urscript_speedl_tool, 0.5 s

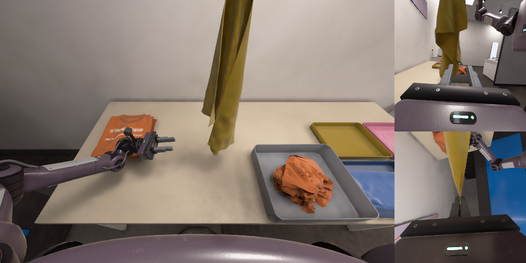R 85 -14 350, -84 50 19, -22 0 -98, 2. L -105 462 320, 97 -24 -9, -10 -1 -99, 33. Base. Head 0 50. Camera 698, 0 77 64, 100 0 0

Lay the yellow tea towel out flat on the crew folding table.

speedl(in_tool([-0.012, 0.013, -0.005, -0.21, 0.00, -0.12]), a=5) # right
rq_move(255) # right
speedl(in_tool([-0.033, -0.012, 0.065, -0.16, 0.12, -0.03]), a=5) # left
rq_move(166) # left
set_base([0.000, 0.000, 0.000])
set_head([0.00, 0.00])
